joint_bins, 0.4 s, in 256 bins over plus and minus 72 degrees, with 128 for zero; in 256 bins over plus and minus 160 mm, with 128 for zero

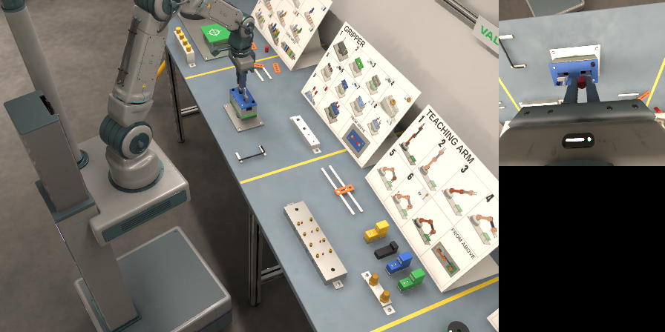R joints -12 22 0 110 0 48 25, 513 98 138, 1 0 -100, 22 98 0, 14. Torso joints 526. Base. Camera -222 -993 1160, 39 55 -74, 82 -58 0

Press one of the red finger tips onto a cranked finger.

128 127 128 128 128 128 127 68 128 128 128 128
